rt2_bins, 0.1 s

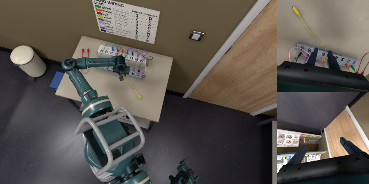R 410 -329 99, 71 0 -71, 0 100 0, 110. L 299 448 148, 5 6 -100, -79 61 0, 33. Base. Camera 95 -113 1344, 19 30 -93, 89 -46 3

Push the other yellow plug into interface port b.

0 128 128 128 128 128 128 0 132 119 126 119 134 137 178 128 128 128
